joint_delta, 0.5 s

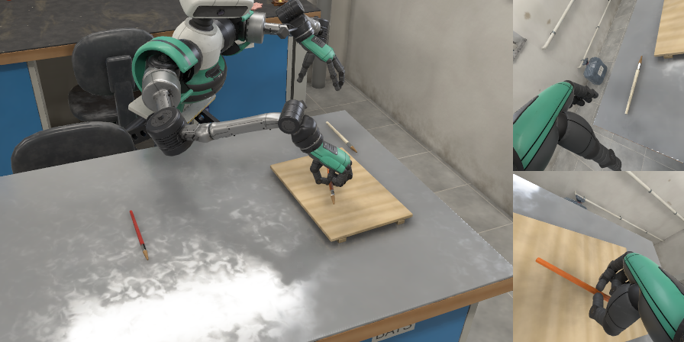R joints 95 60 -55 71 -97 74 168, 668 -401 47, 0 0 -100, 94 33 0, 0, tips 17 36 106, 19 54 108, 7 45 62, -10 43 56, -22 42 51. L joints 103 17 -58 110 55 -115 73, 501 -15 119, 0 0 -100, -100 0 0, 96, tips 15 12 123, 21 -106 124, 4 -106 125, -13 -107 122, -28 -104 102. Torso joints 120. Camera 948 -1498 861, -33 76 -57, 92 40 0

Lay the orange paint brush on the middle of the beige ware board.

R497501500503500496501500t502506498i502494496m500500500r500500500l501500500
